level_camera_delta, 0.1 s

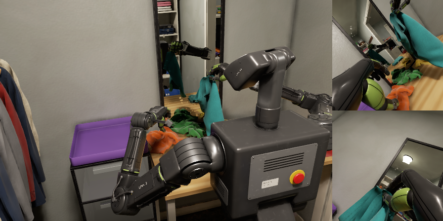R 195 350 1179, -65 50 58, -37 -87 33, 0, tips 18 47 121, 15 62 126, 4 56 125, -13 52 122, -28 53 109. L -33 517 1055, 21 82 53, -31 57 -76, 60, tips 15 -9 125, 21 -84 125, 4 -84 125, -12 -85 122, -27 -87 110. Base. Camera 1580, -2 40 92, 100 6 0

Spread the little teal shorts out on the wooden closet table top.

R500500500t501521488i504477491m501493496r500501500l500500500 L500500500500500500501t500501500i500500500m500500500r500500500 B500500500
